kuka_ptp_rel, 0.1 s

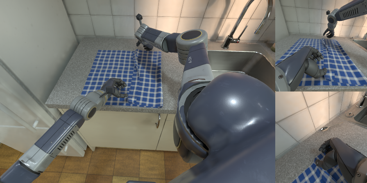R joints 48 84 -109 34 64 -44 126, 679 -611 64, 68 2 -73, -20 -96 -21, 34, tips 15 23 124, 21 71 126, 4 72 125, -12 72 122, -28 74 109. L joints -7 53 -72 70 41 -28 57, 451 -291 61, -20 -68 -71, -86 47 -21, 35, tips 15 -22 124, 21 -72 125, 4 -72 125, -12 -72 121, -27 -74 109. Torso joints 627. Camera 89 -51 574, 47 -42 -77, -67 -75 0

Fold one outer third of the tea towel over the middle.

R: PTP_REL {A1 0.32, A2 0.67, A3 0.12, A4 0.56, A5 0.72, A6 -1.02, A7 -3.93}
R: GRIP(34.1)
L: PTP_REL {A1 -0.52, A2 1.73, A3 -0.53, A4 0.05, A5 0.43, A6 -2.04, A7 -0.93}
L: GRIP(34.6)
